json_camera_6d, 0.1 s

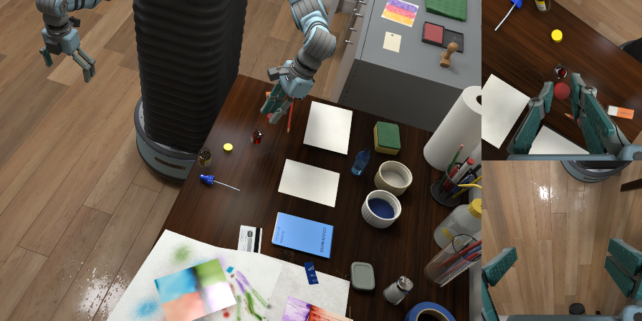R -503 -262 1309, -11 60 79, 95 31 -11, 120. L 85 -126 1181, -42 63 65, -30 -78 55, 24. Camera 1712, 11 -60 -79
{"right": {"position": [-0.503, -0.262, 1.309], "rotation": [0.306, -0.739, 0.600, 0.946, 0.307, -0.105], "gripper": 0.120}, "left": {"position": [0.085, -0.126, 1.181], "rotation": [-0.854, -0.035, -0.520, -0.302, -0.779, 0.549], "gripper": 0.024}}

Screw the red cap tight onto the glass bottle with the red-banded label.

{"right": {"position": [-0.504, -0.262, 1.309], "rotation": [0.306, -0.739, 0.600, 0.946, 0.307, -0.106], "gripper": 0.120}, "left": {"position": [0.082, -0.125, 1.181], "rotation": [-0.854, -0.034, -0.519, -0.303, -0.779, 0.549], "gripper": 0.000}}
